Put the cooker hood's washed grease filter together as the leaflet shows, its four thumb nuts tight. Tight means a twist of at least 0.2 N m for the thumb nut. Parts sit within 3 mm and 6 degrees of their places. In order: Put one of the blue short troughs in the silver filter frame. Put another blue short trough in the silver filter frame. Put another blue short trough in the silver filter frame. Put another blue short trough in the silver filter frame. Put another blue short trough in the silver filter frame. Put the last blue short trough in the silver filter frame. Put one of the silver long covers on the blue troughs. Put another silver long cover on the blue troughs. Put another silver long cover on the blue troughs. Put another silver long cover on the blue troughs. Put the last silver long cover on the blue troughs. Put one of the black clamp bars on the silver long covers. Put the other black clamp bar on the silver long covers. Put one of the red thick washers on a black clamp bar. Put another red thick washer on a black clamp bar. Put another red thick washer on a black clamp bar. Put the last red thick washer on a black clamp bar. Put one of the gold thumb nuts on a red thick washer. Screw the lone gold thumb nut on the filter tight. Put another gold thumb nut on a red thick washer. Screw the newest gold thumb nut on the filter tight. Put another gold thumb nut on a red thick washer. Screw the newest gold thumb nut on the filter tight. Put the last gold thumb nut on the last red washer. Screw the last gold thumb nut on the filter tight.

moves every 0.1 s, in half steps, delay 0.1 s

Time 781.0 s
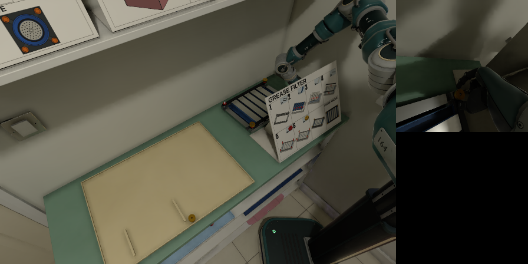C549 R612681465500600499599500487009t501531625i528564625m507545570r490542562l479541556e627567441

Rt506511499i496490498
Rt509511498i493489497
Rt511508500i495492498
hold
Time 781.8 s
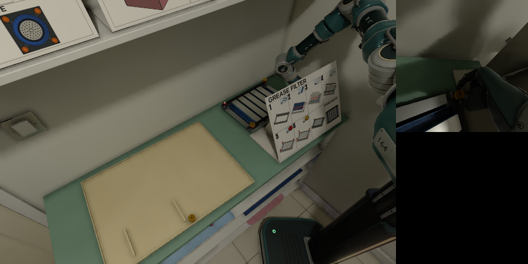C549 R612681465500600499599500487005t505532625i524561625m507545570r490542562l479541556e627567441

Rt511511496i495490496
Rt510512496i496489496
hold
Rt503500500i498500500
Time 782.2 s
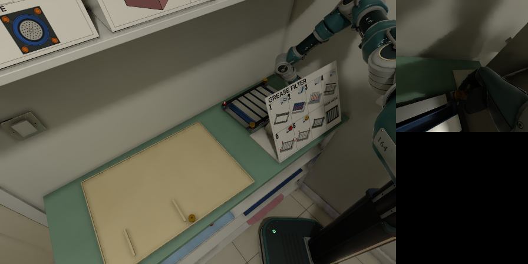C549 R612681465500600499599500487009t513530625i516564625m507545570r490542562l479541556e627567441

Rt501497500i500503500
Ri500503500
Rt496498499i504502499
Rt490501499i509499499
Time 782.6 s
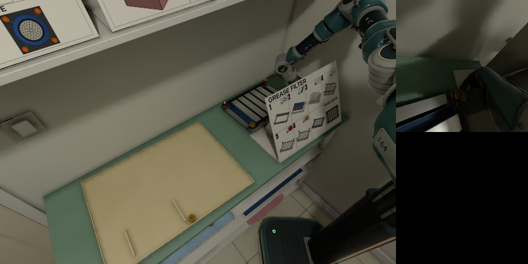C549 R612681465500600499599500487014t514527625i515568625m507545570r490542562l479541556e627567441

Rt486505500i513495500
Rt488507500i511493500
Rt496509500i505492500
Rt504510499i498490498
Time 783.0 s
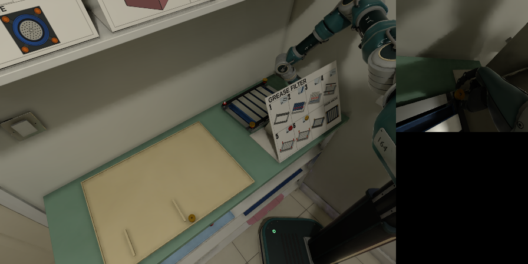C549 R612681465500600499599500487007t499532624i529562625m507545570r490542562l479541556e627567441

Rt509512499i494489497
Rt510508500
Rt510507500
Rt510507499i495492497
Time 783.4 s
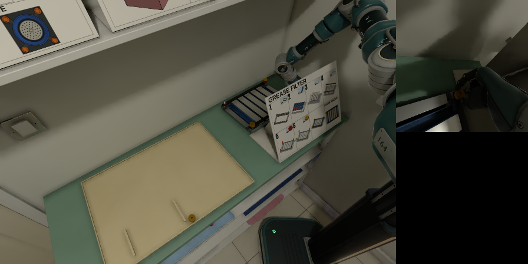C549 R612681465500600499599500487001t502536625i527559625m507545570r490542562l479541556e627567441

Rt511508498i494492497
Rt512508498i494492497
Rt512509497i494491496
Rt512510496i495491496
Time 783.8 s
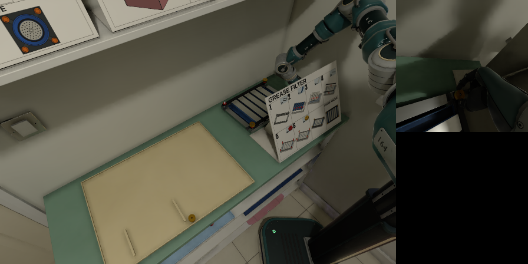C549 R612681465500600499599500487006t505532625i523562625m507545570r490542562l479541556e627567441

Rt511511496i495490496
Rt510513496
Rt504501500i497499500
Rt502499500i499501500
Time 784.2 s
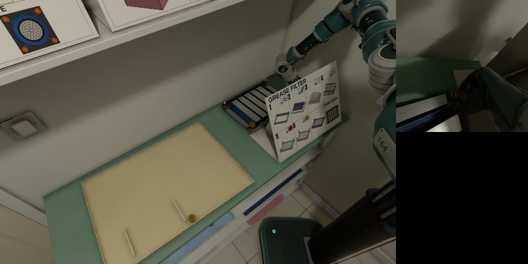C549 R612681465500600499599500487010t513530625i516565625m507545570r490542562l479541556e627567441

Rt501497500i499503500
Rt498498499i502502499
Rt493500499i507500499
Rt488504500i512496500
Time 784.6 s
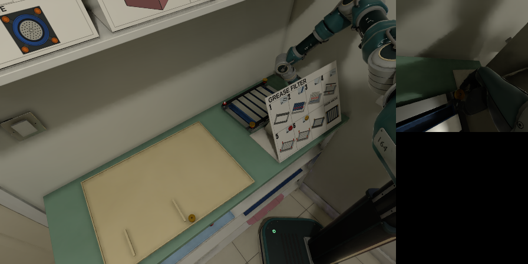C549 R612681465500600499599500487014t513527624i516568625m507545570r490542562l479541556e627567441

Rt487507500i513493500
Rt492508500i508492500
Rt500509500i500491499
Rt507511499i495489497
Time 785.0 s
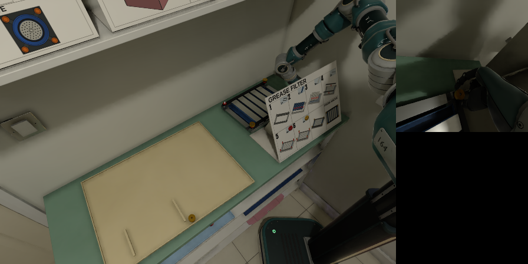C549 R612681465500600499599500487004t499534624i530561625m507545570r490542562l479541556e627567441

Rt510511499i494489497
Rt511508499i495491497
Rt511507499i495492497
Ri494492496
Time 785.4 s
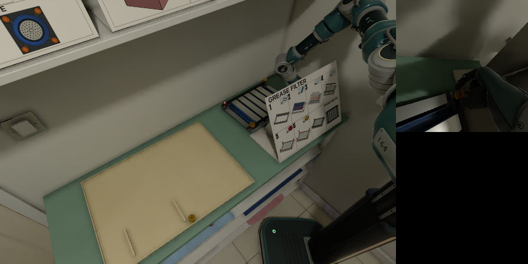C549 R612681465500600499599500487001t502535625i528559625m507545570r490542562l479541556e627567441

R500500498t511508498i493492496
Rt512509497
Rt512510497i494491497
Rt512511497
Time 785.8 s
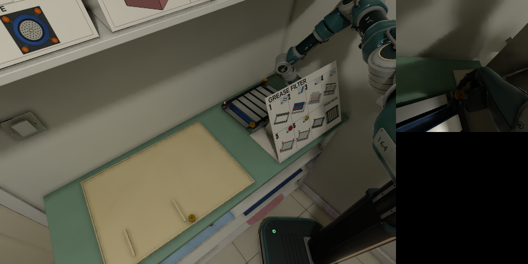C549 R612681465500600499599500487007t506532625i522563625m507545570r490542562l479541556e627567441

Rt511512496i496489496
Ri498488496
Rt504500499i498500499
Rt502497499i499503499
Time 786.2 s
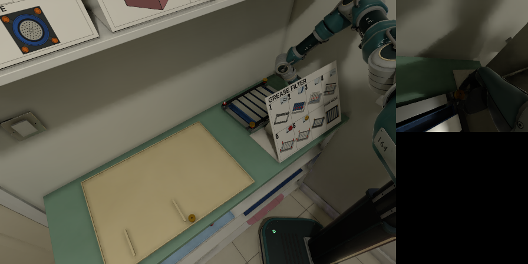C549 R612682465500600499599500487010t513529625i516565625m507545570r490542562l479541556e627567441

Rt500497500i501503500
Rt495499500i505501500
Rt489502500i510497500
Rt487506500i513493500
